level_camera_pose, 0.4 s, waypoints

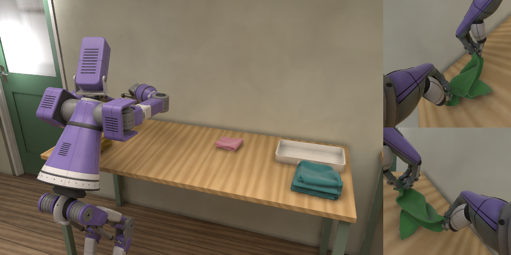R -377 770 2045, -4 100 3, -5 -3 100, 0, tips 14 38 125, 20 53 126, 3 49 127, -12 47 122. L -532 771 2055, 6 100 2, -53 5 -84, 1, tips 16 -42 122, 21 -59 125, 4 -59 125, -13 -55 122. Base. Camera 879, -1 39 92, 100 1 0
R406692761496600503495497600000t500500500i500500500m500500500r500500500 L367693764506600502447505416001t500500500i500500500m500500500r500500500 B500500500

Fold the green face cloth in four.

R410682756494600503503497600000t504525490i500485494m502491495 L369682763508600501447505415000t501489496i500509497m500504498
